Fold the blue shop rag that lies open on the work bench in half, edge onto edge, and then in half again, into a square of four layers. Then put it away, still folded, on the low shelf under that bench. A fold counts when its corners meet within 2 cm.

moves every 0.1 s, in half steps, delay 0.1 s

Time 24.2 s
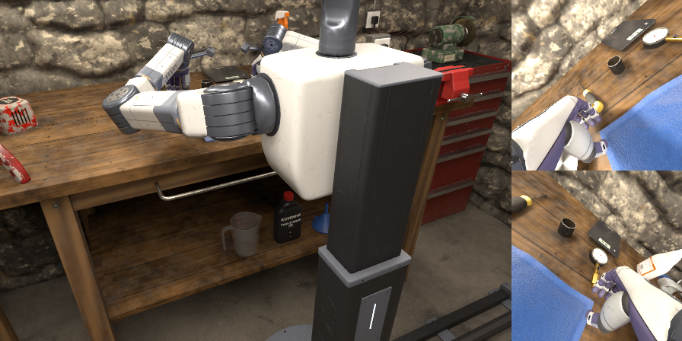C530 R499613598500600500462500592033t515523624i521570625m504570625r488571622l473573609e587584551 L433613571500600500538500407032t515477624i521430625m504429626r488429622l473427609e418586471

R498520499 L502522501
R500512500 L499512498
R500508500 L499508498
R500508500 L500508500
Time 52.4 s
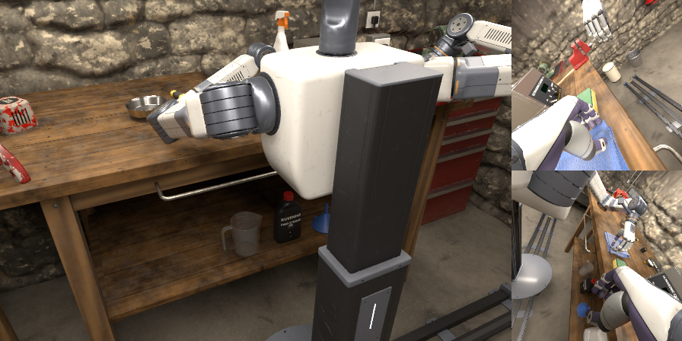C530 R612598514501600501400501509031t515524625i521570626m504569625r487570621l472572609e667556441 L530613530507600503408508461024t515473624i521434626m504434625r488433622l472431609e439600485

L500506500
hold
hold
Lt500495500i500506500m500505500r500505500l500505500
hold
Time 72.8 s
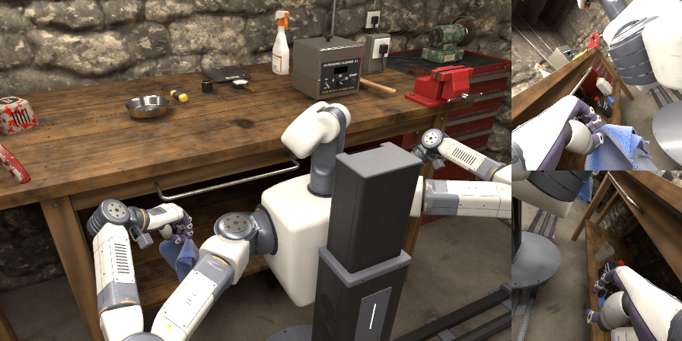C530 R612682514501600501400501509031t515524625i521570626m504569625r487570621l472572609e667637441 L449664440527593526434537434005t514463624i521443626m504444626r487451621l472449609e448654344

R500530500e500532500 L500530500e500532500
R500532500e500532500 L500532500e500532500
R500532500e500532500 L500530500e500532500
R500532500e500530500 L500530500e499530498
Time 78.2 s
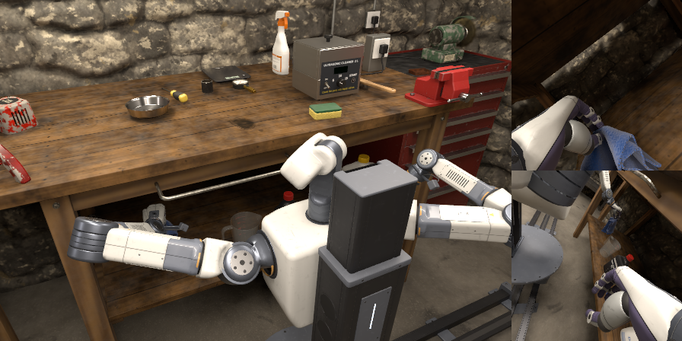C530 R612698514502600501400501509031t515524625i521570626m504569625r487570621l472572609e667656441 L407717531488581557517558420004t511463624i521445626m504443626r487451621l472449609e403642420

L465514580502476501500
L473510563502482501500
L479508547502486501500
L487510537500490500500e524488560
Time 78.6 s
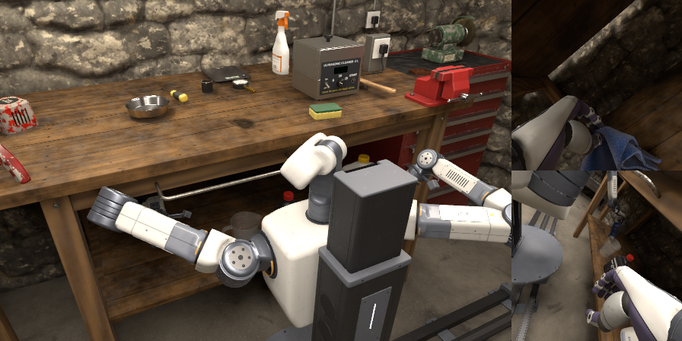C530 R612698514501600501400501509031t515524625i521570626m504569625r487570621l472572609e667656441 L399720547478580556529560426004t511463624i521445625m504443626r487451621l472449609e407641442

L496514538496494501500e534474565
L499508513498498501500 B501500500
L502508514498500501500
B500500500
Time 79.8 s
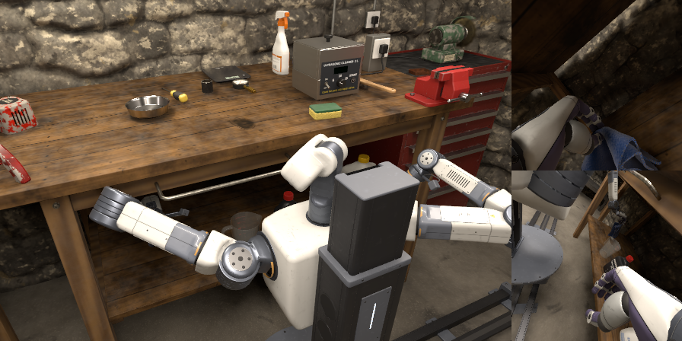C530 R612698513501600502400501509031t515524625i521570626m504569625r487570621l472572609e667656441 L395720547476579556533561428004t511463624i521445625m504443626r487451621l472449609e407641444

L500508506
Le494512491
hold
L497508503499498498500e493514489
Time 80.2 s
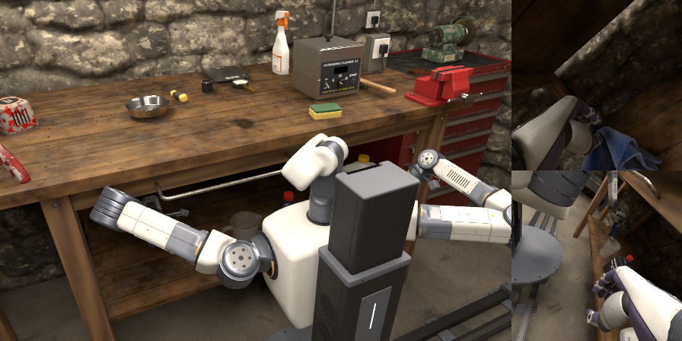C530 R612698514501600501400501509031t515524625i521570626m504569625r487570621l472572609e667656441 L396720548475579556533561428004t511463624i521445625m504443626r487451621l472449609e407642443

hold
R501500498
hold
hold
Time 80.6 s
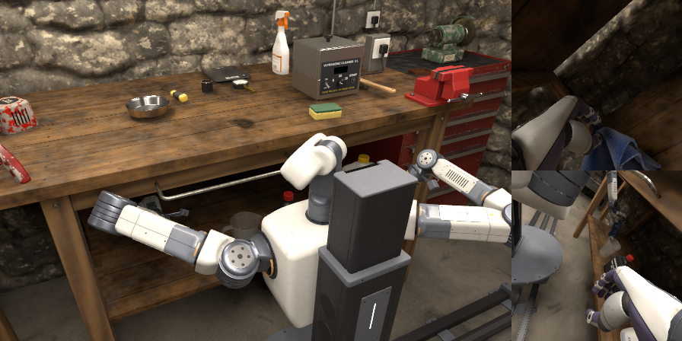C530 R612698514501600501400501509031t515524625i521570626m504569625r487570621l472572609e667656441 L395721548476580556534561428004t510463624i521445625m504443626r487451621l472449609e406644442

hold
L500500500
hold
hold
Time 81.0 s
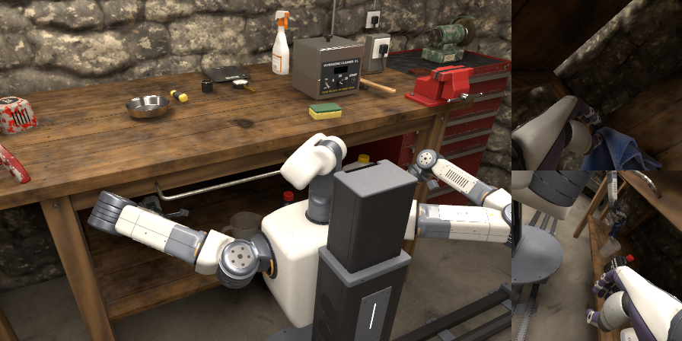C530 R612698514501600501400501508031t515524625i521570626m504569625r487570621l472572609e667656441 L395721548476579556534561428004t510463624i521445625m504443626r487451621l472449609e406644442

hold
hold
hold
hold
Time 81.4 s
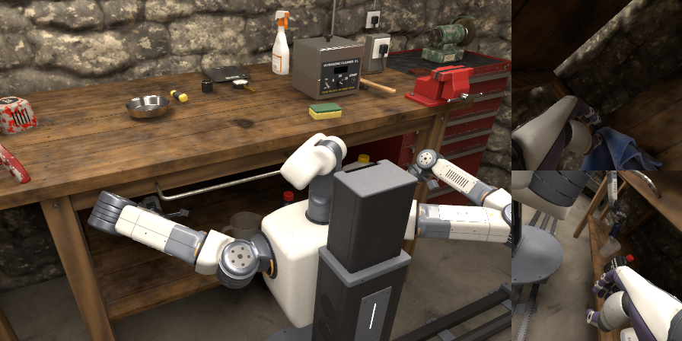C530 R612698514501600501400501509031t515524625i521570626m504569625r487570621l472572609e667656441 L395721548476579556534561428004t510463624i521445625m504443626r487451621l472449609e406644442

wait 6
L500482500512500507500e499498498
L498464501522500513500e499498496
L498448501531500515500e497502490
L499440502533500516500e494510485
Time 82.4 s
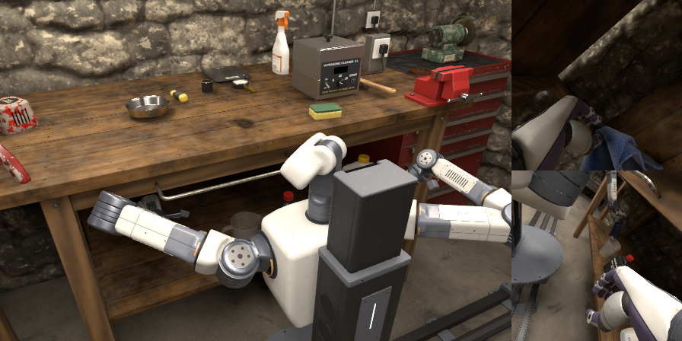C530 R612698514501600501400501508031t515524625i521570626m504569625r487570621l472572609e667656441 L395717548472574561531567433004t511463624i521445625m504443626r487451621l472449609e405644441

L499436502536500517500
L499436502533500516500t506480493
L499460502521500509500
hold
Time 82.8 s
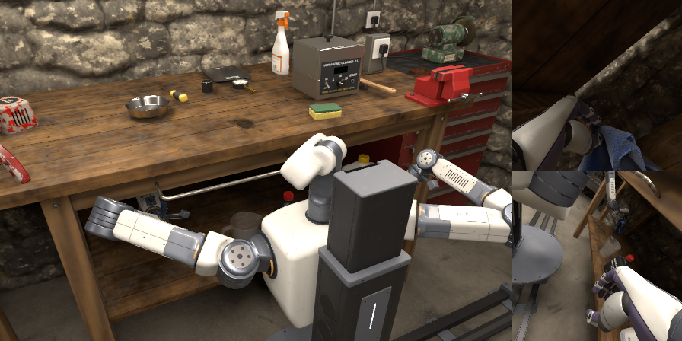C530 R612698514501600501400501509031t515524625i521570626m504569625r487570621l472572609e667657441 L394704549465554577522584451003t511462623i521445626m504443627r487451621l472449609e404646438

hold
hold
hold
hold
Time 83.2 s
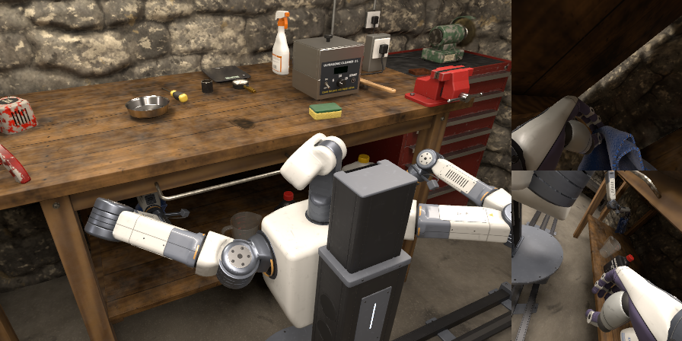C530 R612698514501600501400501509031t515524625i521570626m504569625r487570621l472572609e667657441 L394701549464550579521586454003t511462624i521444626m504442627r487451621l472449609e404646438

hold
R500502500 L500502500
R500514500e500512500 L502514499e500516500
R500530500e500530500 L500530500e500534500
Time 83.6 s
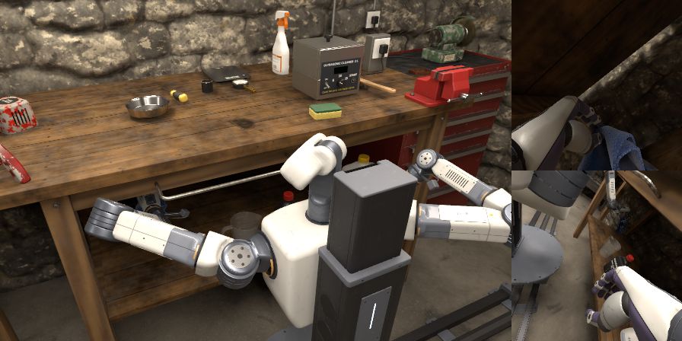C530 R612698514501600501400501509031t515524625i521570626m504569625r487570621l472572609e667657441 L394702549464550579521586454003t511462624i521444626m504442627r487451621l472449609e404646438

R500546500e500544500 L500546500e500548500
R500554500e500548500 L500552500e499552502
R500552500e500546500 L500552500e499550504
R500546500e500544500 L500546500e501546504
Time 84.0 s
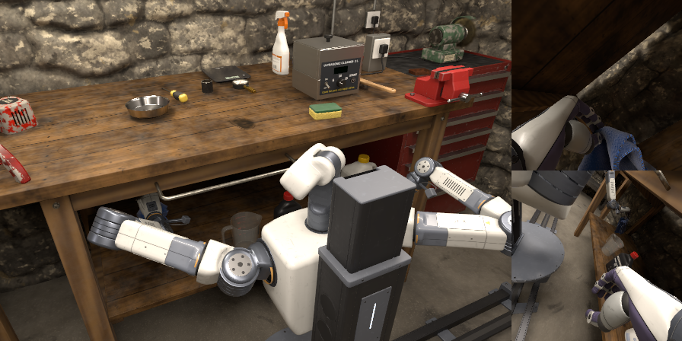C530 R612707514501600501400501508031t515524625i521570626m504569625r487570621l472572609e667664441 L394710549464550578521586454003t511462624i521444626m504442627r487451621l472449609e404655439

R500542500e500544500 L500542500e501544502
R500534500e501542502 L500534500e499540498
R500520500e501532502 L500520500e501526496
hold
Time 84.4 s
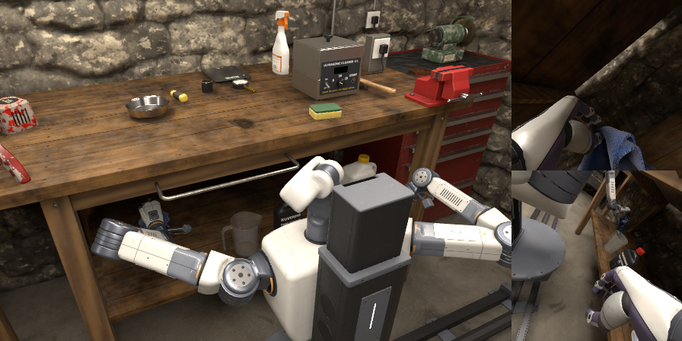C530 R612716514501600501400501509031t515524625i521570626m504569625r487570621l472572609e667673441 L394720549464550579521586454003t511462624i521444626m504442627r487451621l472449609e404664439

hold
hold
hold
L500500500
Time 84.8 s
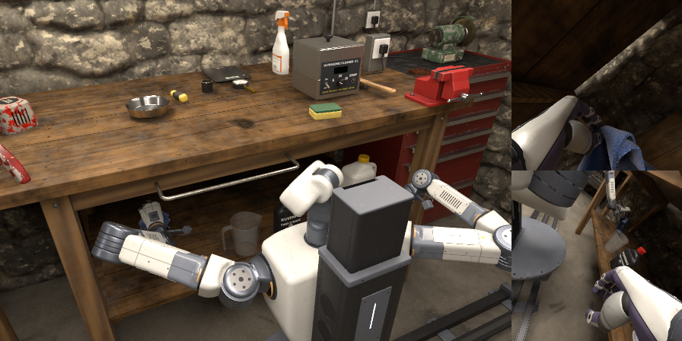C530 R612717514501600501400501509031t515524625i521570626m504569625r487570621l472572609e667675441 L394720549464550579521586454003t511462624i521444626m504442627r487451621l472449609e404665438

hold
hold
hold
hold
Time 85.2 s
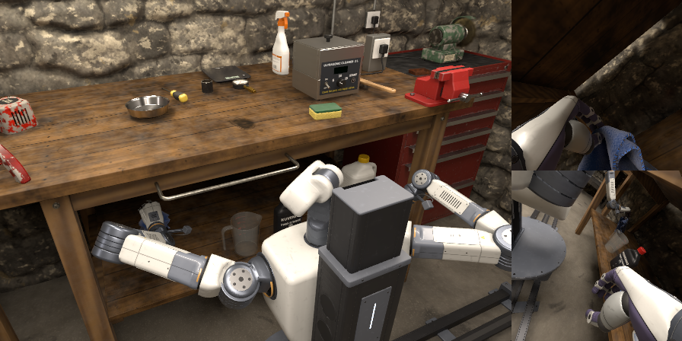C530 R612717514501600501400501508031t515524625i521570626m504569625r487570621l472572609e667675441 L394720549464550579521586454003t511462624i521444626m504442627r487451621l472449609e404665438

hold
hold
hold
hold
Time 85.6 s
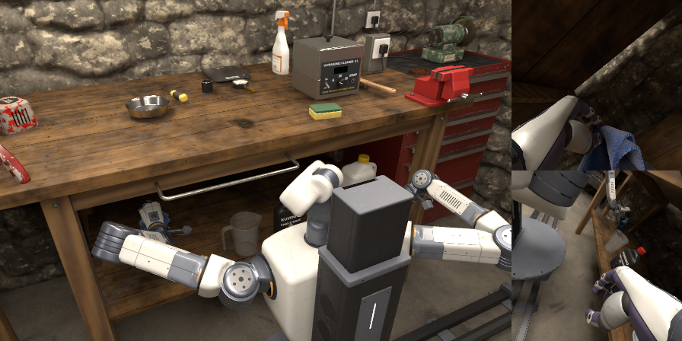C530 R612717514501600501400501508031t515524625i521570626m504569625r487570621l472572609e667675441 L394720549464550579521586454003t511462624i521444626m504442627r487451621l472449609e404665438

L487504530488500495500
L474506559476500488500
L472508567469500485500
L479510553469500485500l500501500
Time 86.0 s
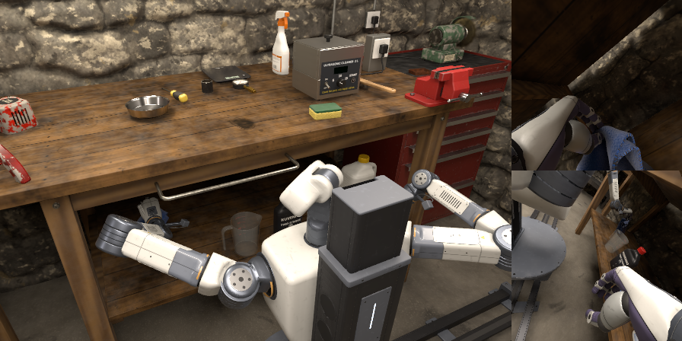C530 R612717514501600501400501509031t515524625i521570626m504569625r487570621l472572609e667675441 L391722557467561572525580445003t511462624i521445626m504443627r487451621l472449609e406663442

L493516519479500491500
L508524483488500495500
L519522456493500498500
L526512443493498498500
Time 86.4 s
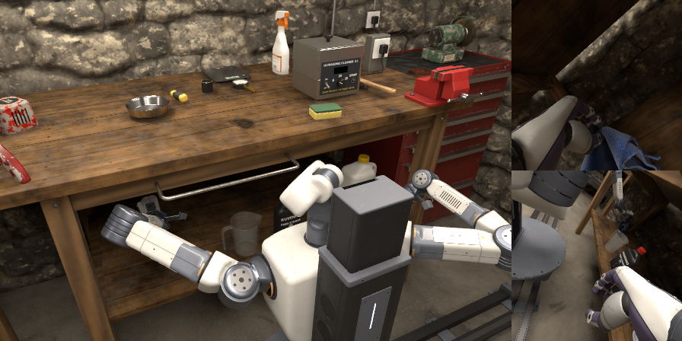C530 R612717514501600501400501508031t515524625i521570626m504569625r487570621l472572609e667675441 L390726558471572563530570435003t511463624i521445625m504443626r487451621l472450609e409659447

L531508436493498496500
L531508436493500496500
L529510436493500496500
L529514436493500496500
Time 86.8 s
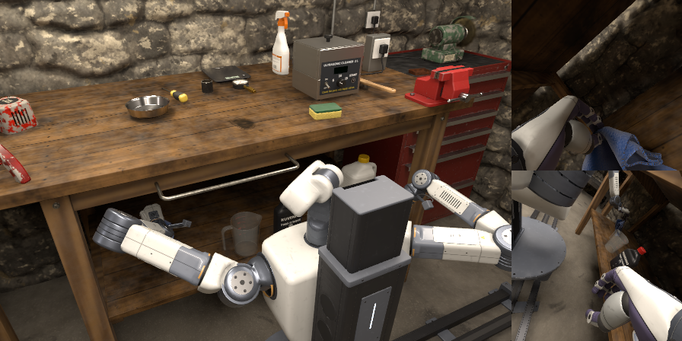C530 R612717514501600501400501508031t515524625i521570626m504569625r487570621l472572609e667675441 L396728545473575560532566432003t511463624i521445625m504443626r487451621l472450609e407655438

L529518436493500496500
L529522436491500496500e493502452
L531524436491500496500e493504452
L531524436493500496500
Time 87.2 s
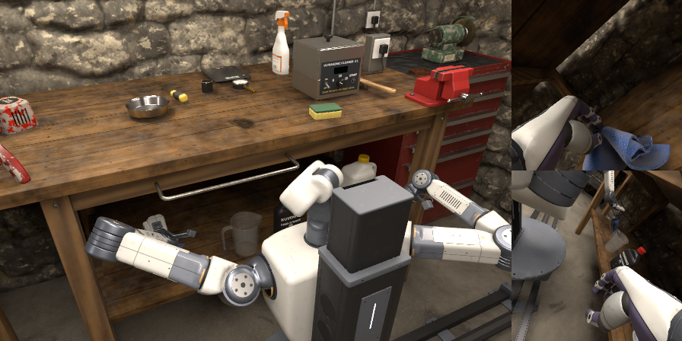C530 R612717514501600501400501509031t515524625i521570626m504569625r487570621l472572609e667675441 L403732531475579555533561428003t511463624i521445625m504443626r487451621l472450609e406654429

L530528434493500496500
L529534432491500496500
L529540432491500496500
L532546434491502496500i499511496
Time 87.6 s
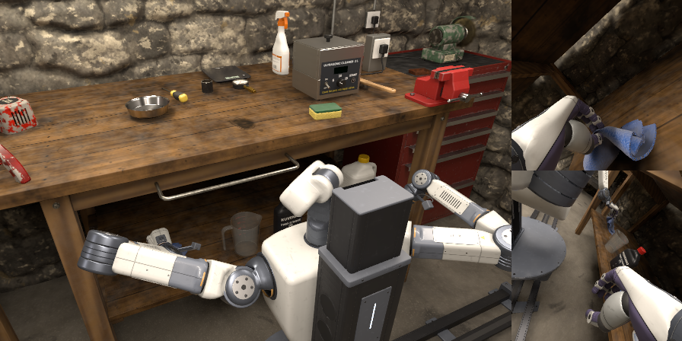C530 R612717514501600501400501509031t515524625i521570626m504569625r487570621l472572609e667675441 L409738517477583551535556425003t511463624i521446625m504444626r487451621l472450609e405656419

L530550434491500496500
L529550436493500496500
L528548441493500498500m500508497r500501500
L523544448493500498500
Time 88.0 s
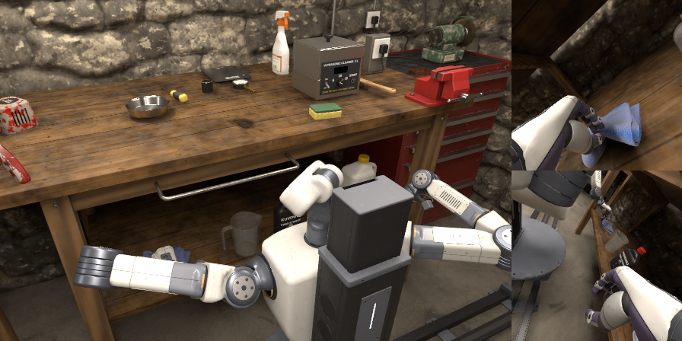C530 R612717514501600501400501509031t515524625i521570626m504569625r487570621l472572609e667675441 L415749503479586547536551422003t511463624i521446625m504444626r487451621l472450609e404661412

L517540462
L512534474495500497500t506478492i499511496
L506526484
L504516491
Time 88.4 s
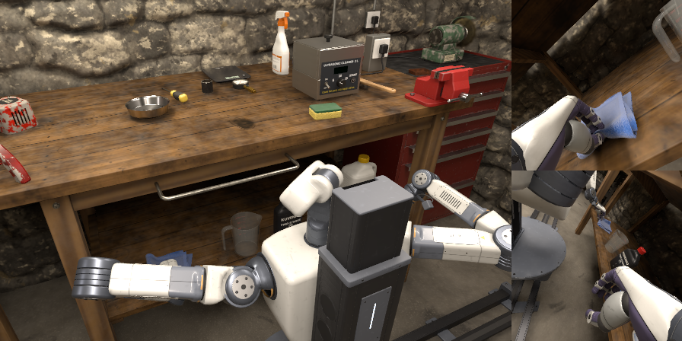C530 R612717514501600501400501509031t515524625i521570626m504569625r487570621l472572609e667675441 L419757496480588543537548420003t511464624i522447625m503445626r487452621l472450609e402667408

L501508498
hold
hold
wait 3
Lt505486495i499504498m501502498r500495501l499495501
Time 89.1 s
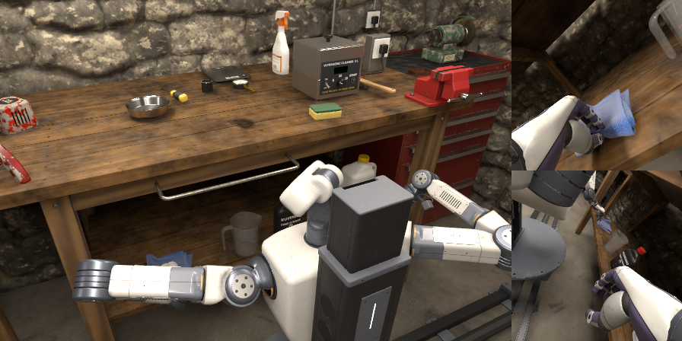C530 R612717514501600501400501508031t515524625i521570626m504569625r487570621l472572609e667675441 L419758495480588543537547420003t511464624i522447625m503445626r487452621l472450609e402669408

Lt504501499i499492500m501492500r500489501l499489501
Lt504511500i499483501m500486500r500480500l500481500
Lt503514500i499485499m500487499l500486500
Lt502513500i500488499l501493499
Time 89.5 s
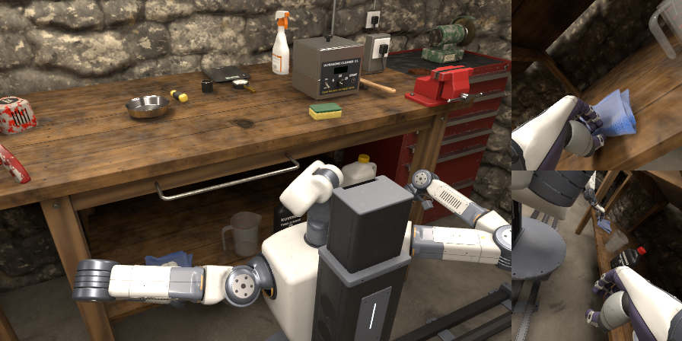C530 R612717514501600501400501508031t515524625i521570626m504569625r487570621l472572609e667675441 L419758495480588543537547420019t515469624i521435626m504435626r487437622l471436610e402669408

Lt500505500i500496500m500497500r500495500l501494499
Li500500501
L499498498
L503486495i500501500
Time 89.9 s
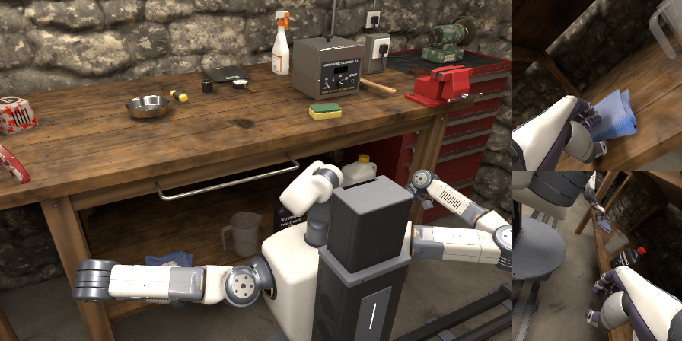C530 R612717514501600501400501508031t515524625i521570626m504569625r487570621l472572609e667675441 L419758495480588543537547420033t515477624i521429626m504429625r487429622l472428609e402669408

L506472490
L509456485495500497500
L508448483488502495500
L500442484486502495500
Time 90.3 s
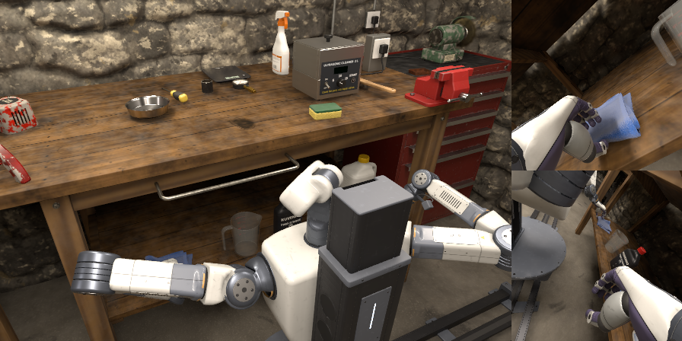C530 R612717514501600501400501509031t515524625i521570626m504569625r487570621l472572609e667675441 L420751493482589541537545419033t515477624i521430626m504429625r487429622l472427609e404662407

L490440486486504493500
L476434488483508492500e578372504
L463430487479510491500e590380495
L451430488480510493500
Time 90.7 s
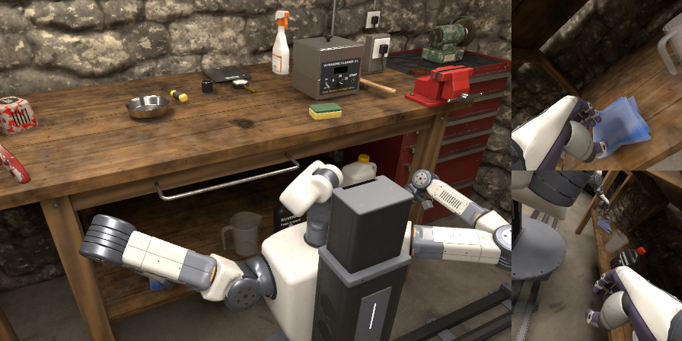C530 R612717514502600501400501509031t515524625i521570626m504569625r487570621l472572609e667675441 L418739490488594531535534413033t515477624i521430626m504430625r487429622l472427609e416638408

L447434487481510493500
L449444487481510493500e544470461
L456454491484508494500e527486470
L467468492489506497500e512498476
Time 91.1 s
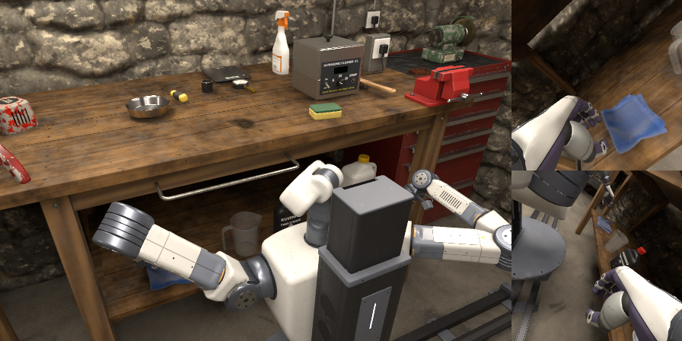C530 R612717514501600501400501508031t515524625i521570626m504569625r487570621l472572609e667675441 L407726486494598519531519407033t515477624i521430626m504430625r487429622l472427609e429625400

L478478495493504498500
L487488497496502499500
hold
hold
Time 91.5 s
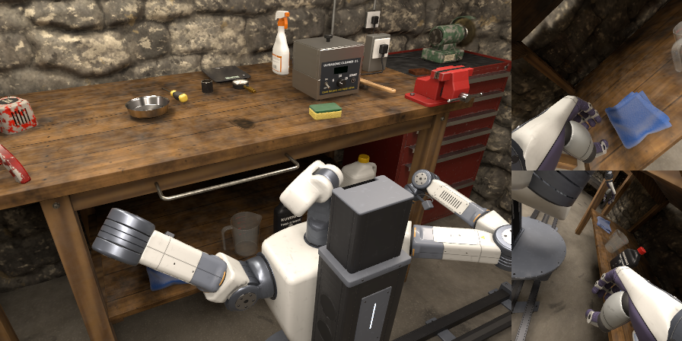C530 R612717514501600501400501509031t515524625i521570626m504569625r487570621l472572609e667675441 L403722485496599514529515405033t515477624i521430626m504430625r487429622l472427609e431625396

hold
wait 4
Le493510489
hold
hold
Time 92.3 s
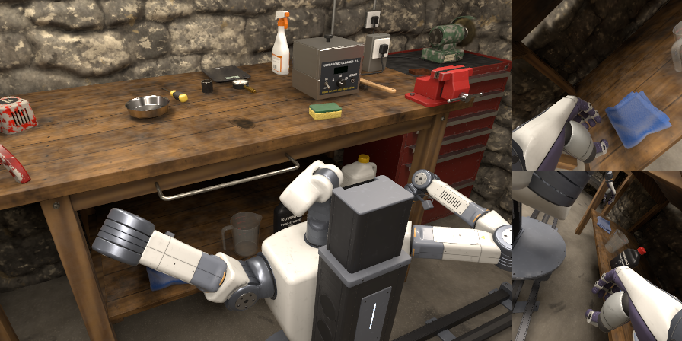C530 R612717514501600501400501508031t515524625i521570626m504569625r487570621l472572609e667675441 L403722485496599514528514405033t515477624i521430626m504430625r487429622l472427609e430625396

Le489520480
hold
L500500500e476548457
Le468570442
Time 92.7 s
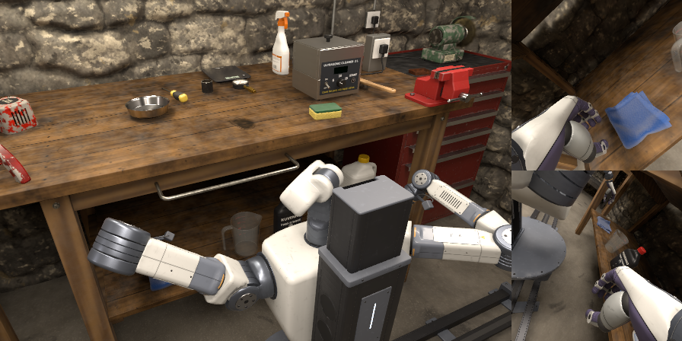C530 R612717514501600501400501508031t515524625i521570626m504569625r487570621l472572609e667675441 L403722485496599514529515405033t515477624i521430626m504430625r487429622l472427609e429629392

Le465584439
Le468586449
L500500500e470590456
Le474590464
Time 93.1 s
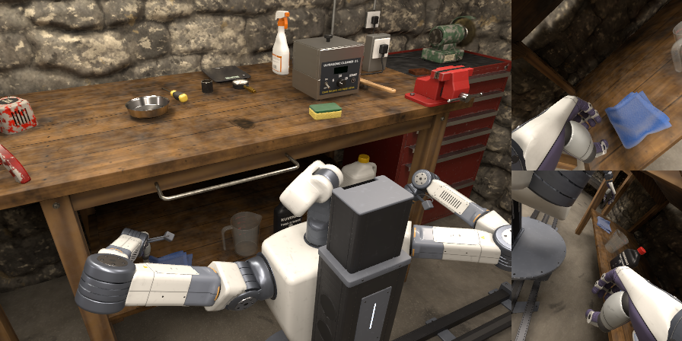C530 R612717514501600501400501509031t515524625i521570626m504569625r487570621l472572609e667675441 L403722485496599514529515405033t515477624i521430626m504430625r487429622l472427609e422644381

Le478584473
Le482576480
Le486560487
hold
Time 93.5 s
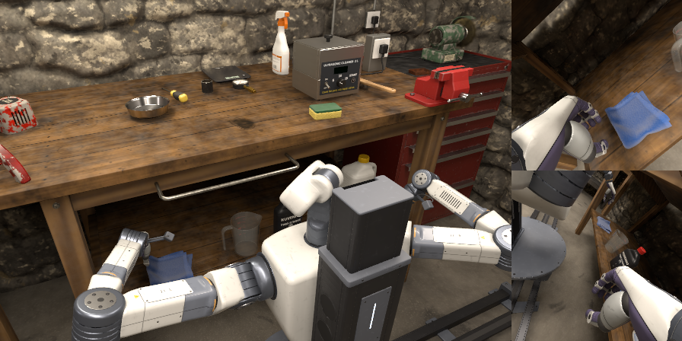C530 R612717514501600501400501509031t515524625i521570626m504569625r487570621l472572609e667675441 L403722485496599514529515405033t515477624i521430626m504430625r487429622l472427609e417662374

hold
hold
hold
L507510525493500498500t500502500i500498500m500498500r501498500l500498500
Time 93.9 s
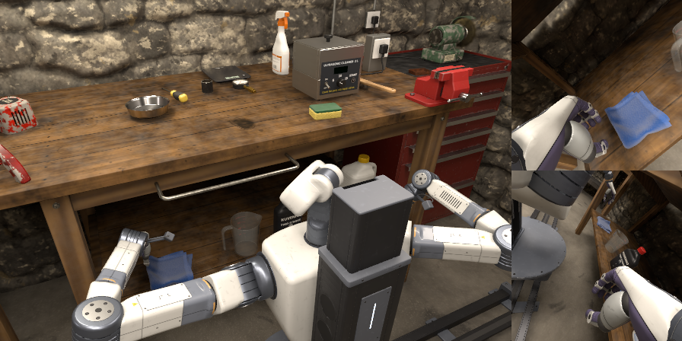C530 R612717514501600501400501508031t515524625i521570626m504569625r487570621l472572609e667675441 L403722485496599514529515405033t515477624i521430626m504430625r487429622l472427609e416666374

L516522552486498495500
L520534575481496493500t500501500
L520536584481492493500
L525542593480492493500e458656652
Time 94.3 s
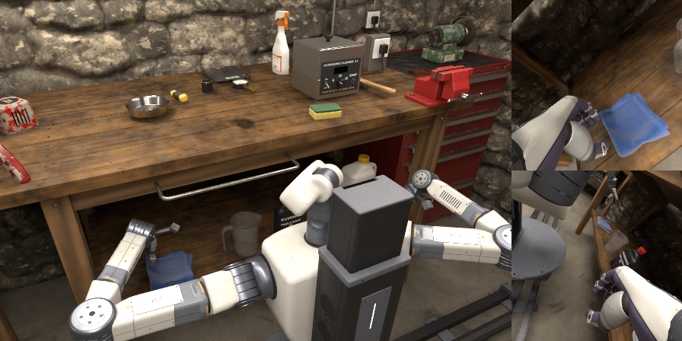C530 R612717514501600501400501508031t515524625i521570626m504569625r487570621l472572609e667675441 L406727496499600504531504405036t515479624i521428626m504428625r488427622l472425609e407680385

L526546599477492492500e481630660
L531548601475494492500e498596662
L530556598475494492500
R500500500 L527556584480494495500
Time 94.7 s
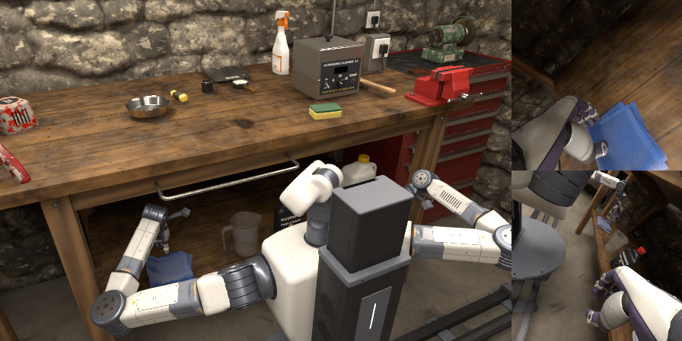C530 R612717514502600501400501508031t515524625i521570626m504569625r487570621l472572609e667675441 L412736516506599488536487408036t515479624i521428626m504428625r488427622l472425609e402708417

L523552572484494496500
L516542554489494497500
L510534539493496496500
L506520521
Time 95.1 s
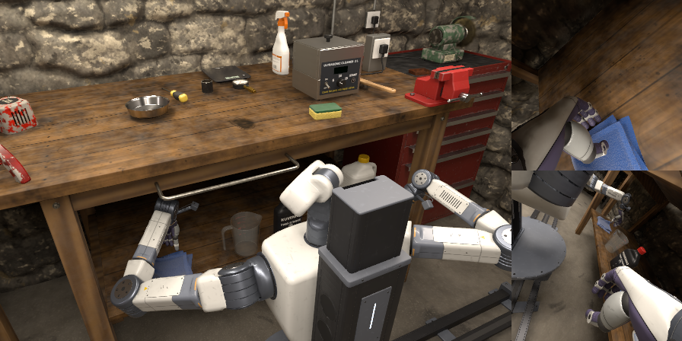C530 R612717514501600501400501508031t515524625i521570626m504569625r487570621l472572609e667675441 L416746529511597477539475412036t515479624i521428626m504428625r488427622l472425609e407715438

L502508508498498501500
hold
L500500500500500500500
hold
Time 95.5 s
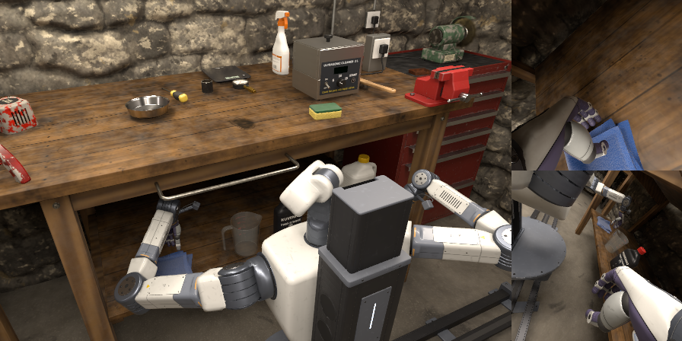C530 R612717514501600501400501508031t515524625i521570626m504569625r487570621l472572609e667675441 L417748531511596476540474412036t515479624i521428626m504428625r488427622l472425609e408717442

L499516502
L499536504
L500548506
L498544507502500501500
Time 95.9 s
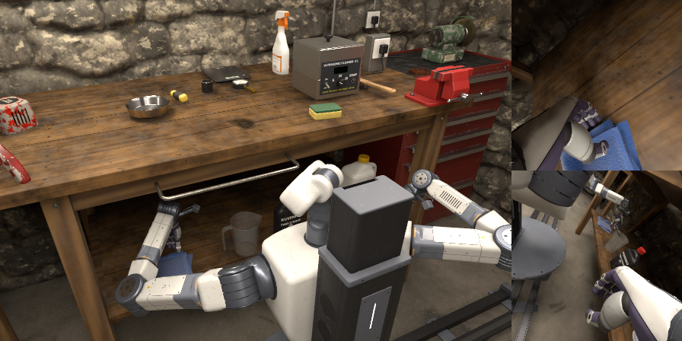C530 R612717514501600501400501509031t515524625i521570626m504569625r487570621l472572609e667675441 L417753531511596476540473412036t515479624i521428626m504428625r488427622l472425609e408718441

L499536502
L500526500
L502518499
L502510499
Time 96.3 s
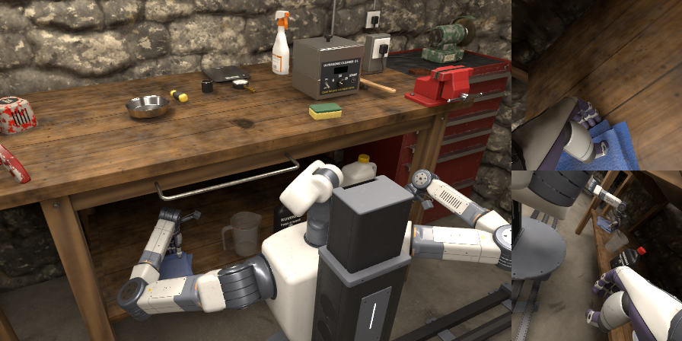C530 R612717514501600501400501509031t515524625i521570626m504569625r487570621l472572609e667675441 L416760532511597477540475412036t515479624i521428626m504428625r488427622l472425609e409721440

L499506498
L499506498t500498500i500504500m500503500r500503500l500503500
L501506498t500495500i500506500m500505500r500505500l500505500
L501508498i500506500m500505500r500505500l500505500
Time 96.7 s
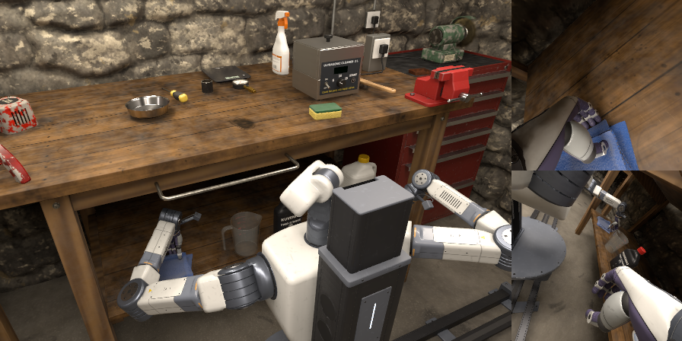C530 R612717514501600501400501509031t515524625i521570626m504569625r487570621l472572609e667675441 L417761532511597477540475412033t515478624i521430626m504429625r488429622l472427609e409721440

Lt500495500i500506500m500505500r500505500l500505500
Lt500495500i500506500m500505500r500505500l500505500
Lt500495500i500506500m500505500r500505500l500505500
Lt500494500i500506500m500505500r500505500l500505500
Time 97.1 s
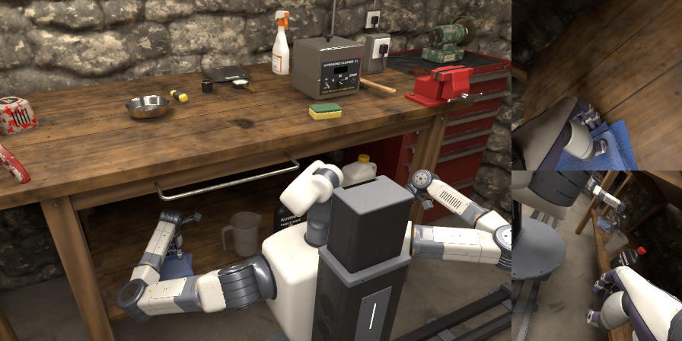C530 R612717514501600501400501508031t515524625i521570626m504569625r487570621l472572609e667675441 L417761532511597477540475412023t515475625i521437626m504436626r488435622l472433609e409722440

L500506500t500493500i500506500m500505500r500505500l500505500
Lt500497500i500506500m500506500r500505500l500505500
Lt500497499i500507500m500506500r500505500l500505500
L499508498i500507500m500506500r500505500l500505500
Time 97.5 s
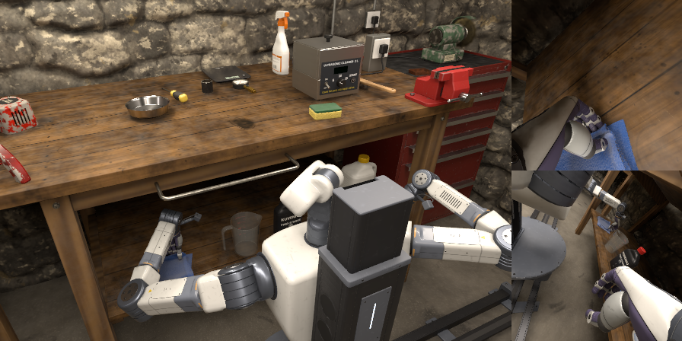C530 R612717514501600501400501508031t515524625i521570626m504569625r487570621l472572609e667675441 L417761532511597477540475412016t515474626i521444626m504442626r488441622l472440609e409722440

Li500508499m500506500r500505500l500505500
Li500507498m500506499r500506500l501505500
Lm500506499r500506500l501505500
Lt501493499i500502499m500501499r500506500l500506500
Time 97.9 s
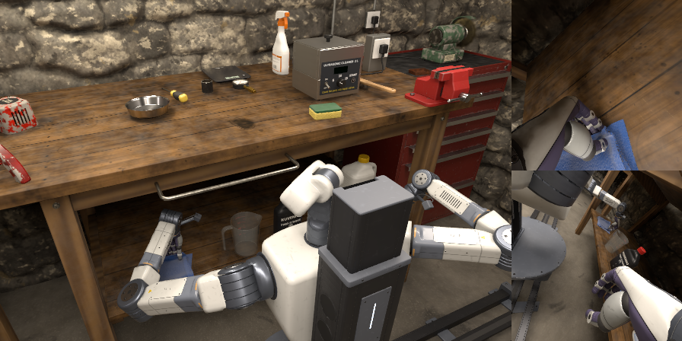C530 R612717514501600501400501509031t515524625i521570626m504569625r487570621l472572609e667675441 L417761532511597477540475412010t515475625i521450626m504449626r488448622l472446609e410722440

Lt501485497i499506498m500503499
Lt502477494i498510496m501505497l500503500
Lt502473492i498511495m501507497
Li499511495
